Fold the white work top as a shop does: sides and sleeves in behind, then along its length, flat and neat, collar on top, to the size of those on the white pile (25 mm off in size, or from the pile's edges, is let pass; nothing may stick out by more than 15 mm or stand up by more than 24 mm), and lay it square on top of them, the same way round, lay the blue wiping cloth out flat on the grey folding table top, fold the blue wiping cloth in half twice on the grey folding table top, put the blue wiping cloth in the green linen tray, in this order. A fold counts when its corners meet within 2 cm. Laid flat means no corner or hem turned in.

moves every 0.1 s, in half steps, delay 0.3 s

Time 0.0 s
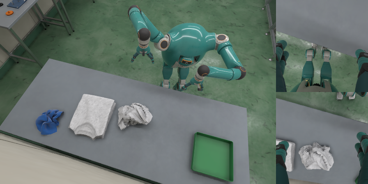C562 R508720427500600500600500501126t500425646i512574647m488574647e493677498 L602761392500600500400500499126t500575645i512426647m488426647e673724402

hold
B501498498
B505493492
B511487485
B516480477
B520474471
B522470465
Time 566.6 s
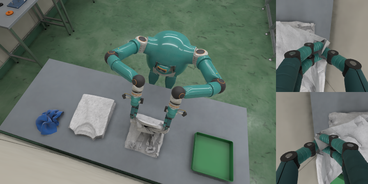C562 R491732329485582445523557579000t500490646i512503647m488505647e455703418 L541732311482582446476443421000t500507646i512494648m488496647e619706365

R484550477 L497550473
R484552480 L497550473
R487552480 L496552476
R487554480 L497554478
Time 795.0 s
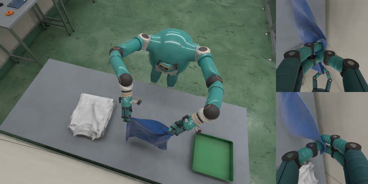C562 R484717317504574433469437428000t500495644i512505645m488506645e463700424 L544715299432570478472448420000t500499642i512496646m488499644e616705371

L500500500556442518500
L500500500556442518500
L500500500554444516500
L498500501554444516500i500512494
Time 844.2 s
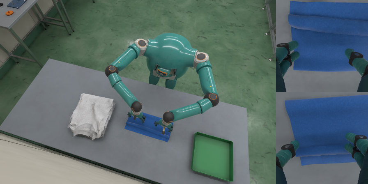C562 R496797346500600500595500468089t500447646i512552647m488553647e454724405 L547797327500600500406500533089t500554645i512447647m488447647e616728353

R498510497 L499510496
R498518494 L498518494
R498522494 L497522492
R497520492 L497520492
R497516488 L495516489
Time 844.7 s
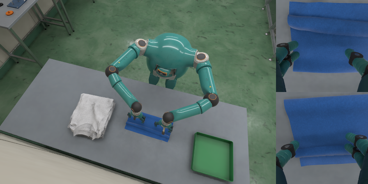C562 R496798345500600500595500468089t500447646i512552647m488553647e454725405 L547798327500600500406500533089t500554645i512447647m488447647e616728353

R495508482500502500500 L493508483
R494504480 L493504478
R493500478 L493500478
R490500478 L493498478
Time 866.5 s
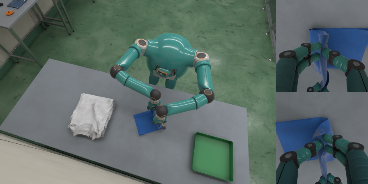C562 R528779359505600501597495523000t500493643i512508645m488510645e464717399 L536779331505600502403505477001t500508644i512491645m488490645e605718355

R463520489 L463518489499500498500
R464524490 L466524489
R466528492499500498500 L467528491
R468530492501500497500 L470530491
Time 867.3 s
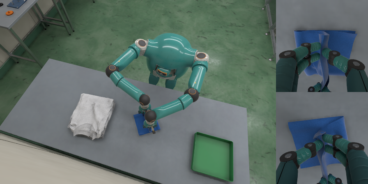C562 R512788354506600502597494523000t500493643i512508645m488510645e455722404 L520788326506600502403506477001t500508644i512491645m488490645e584725360

R481530496 L479530495
R488522496 L487522495
R493512497
L497504499
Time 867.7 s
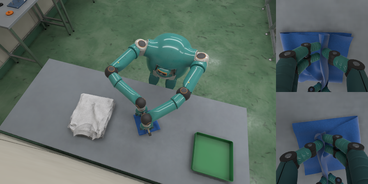C562 R507795352507600502597493523000t500493643i512508645m488510645e453726406 L515796325507600502403507477001t500508644i512491645m488490645e574731365

hold
L500500500m500507498
hold
hold
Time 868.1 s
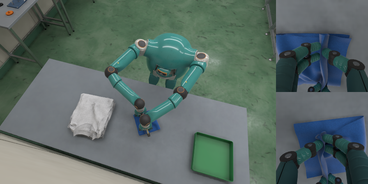C562 R506797352507600502597493524000t500493643i512508645m488510645e452728406 L514798325507600502403507477001t500508643i512491645m488490645e570733367

Li500507497m500507497
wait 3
Li500507498
hold
hold
Lt500491496
R501498502 L502498499
R507490503499500503500 L506490501
R513480505 L512480504499500503500
R522470507499500506500 L521470505
R527464508500500507500e518470490 L523464506499500503500
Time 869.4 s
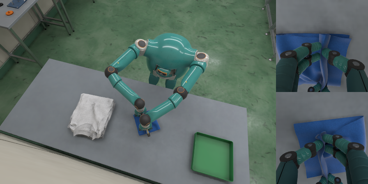C562 R506797352507600502597493524000t500493643i512508645m488510645e452728406 L514798325507600502403507477000t500508643i512491646m488491645e570733367

R527462508498500508500 L523462506501500504500
R527464508499502506500 L524462508i500507497
R527466508499506503500 L527468508499500503500
R529462507501510502500 L526464507
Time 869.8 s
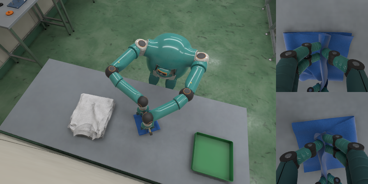C562 R510791353503600501597497523000t500493643i512508645m488510645e455723405 L517792326505600501403506477000t500508643i512491646m488491645e579728362

R530464509500514500500 L529464507
R528466510500514500500 L529466507
R528468510500514500500 L530466509
R531468510502514499500 L530468509
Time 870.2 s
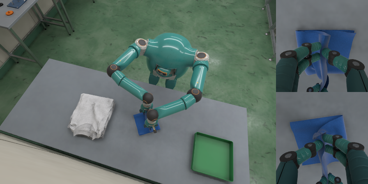C562 R516783355500600500598500520000t500493643i512508645m488510645e458718403 L523784327503600500403503477000t500508643i512491646m488491645e589722358

R533470509500514500500 L532468508
R533472509500512500500 L533470506
R534472508500512500500 L536472507
R534472508500512500500i500494498 L537474509
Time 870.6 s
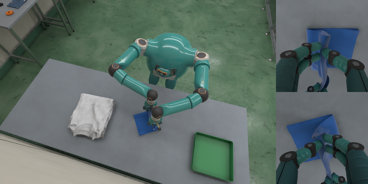C562 R522776357500600500600500509000t500493643i512508645m488510645e462714401 L529777329503600501403503477000t500508643i512491646m488491645e597718356

R537474511500512500500 L537476509
R534478511502512499500 L534478508
R527482508502510499500t500508497 L528482505
R518488505500506500500 L518486502
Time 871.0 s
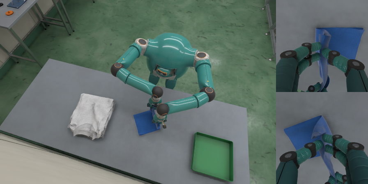C562 R529770359500600500600500500000t500493643i512508645m488510645e466711399 L537771331503600501403503477000t500508643i512491646m488491645e606714355

R508494502 L508494502
R503498501i500494497m500491497
Rt500508496i500493497
L501500497
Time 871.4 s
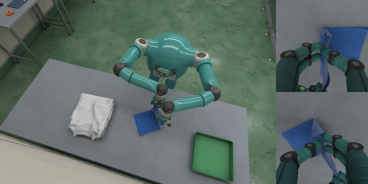C562 R535766361500600500600500493000t500493643i512508645m488511646e470708398 L543767333503600501403503477000t500508643i512491646m488491645e612712355

hold
hold
hold
hold
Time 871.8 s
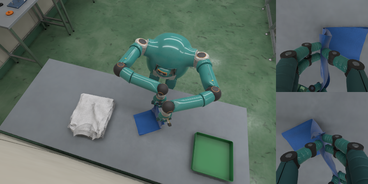C562 R536766361500600500600500493000t500493643i512508645m488511646e471708398 L543766333503600501403503477000t500508643i512491646m488491645e612712355

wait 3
R507506503 L506506501
R515512504502500499500 L512512504
R522518507501498497500 L521518505
R527522508 L526522509
R531524510501496497500 L527526508
R531524510501496497500 L527526508
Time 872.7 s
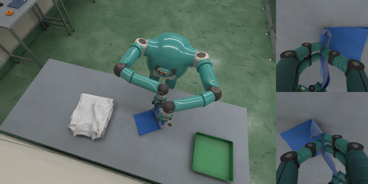C562 R537767361500600500600500493000t500493643i512508645m488511646e471709397 L544768333503600501403503477000t500508643i512491646m488491645e614712355

R530526509499496496500 L524526508
R528528510499496496500 L524526508
R523526509499496496500 L521524505
R516524506499496496500 L513522505
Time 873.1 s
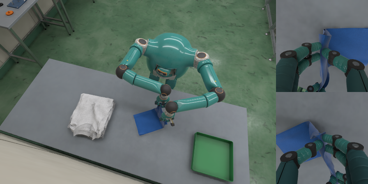C562 R544772363502600500600498495000t500493643i512508645m488511646e475711395 L550773335503600501403503477000t500508643i512491646m488491645e620714355

R506520501499498496500 L501518502
R494516499499498496500 L489512498
R482508495499500496500 L477506494502502499500e474498498
R474504493501502497500e478500510 L468502492502504499500
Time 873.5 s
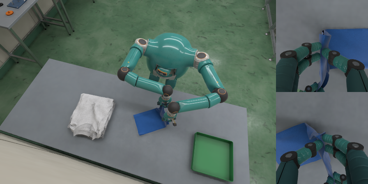C562 R549778365506600500600494498000t500493643i512508645m488510646e476715394 L554778336503600501403503477000t500508643i512491646m488491645e624716355

R470502491 L464496490500504500500
R468498488499502498500 L461494488498504501500
R467506491501504497500 L462502490
R466500489 L461496488500502500500
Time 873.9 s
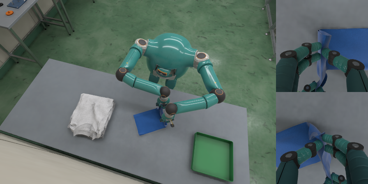C562 R546780364508600500600492498000t500493643i512508645m488510646e473717395 L550780335504600502402504478000t500508643i512491646m488491645e620717354

R467502491501502497500 L461498488500504500500
R467506491 L462502490
R467508491499502498500 L462506490498504501500
R466510489499504498500 L463508489498504501500
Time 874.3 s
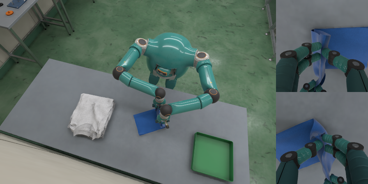C562 R539780361510600500599490496000t500493643i512508645m488510646e467717398 L541779333503600502402504480000t500508643i512491646m488491645e611717354

R467514491501504497500 L462510490500504500500
R467514491501502497500 L462512490500504500500
R467514491501502497500 L462514490498504501500
R467516491499502498500 L464516490498504501500
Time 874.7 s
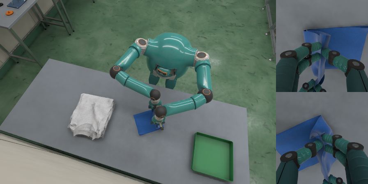C562 R532782359511599499599489495000t500493643i512508645m488510646e462718400 L533780330503600501401503483000t500508643i512491646m488491645e601718355

R470518491498502497500 L467520491500504500500
R473520492499502496500 L467524491500504500500
R476522492 L470526491500504500500
R476522492501500497500 L473528492
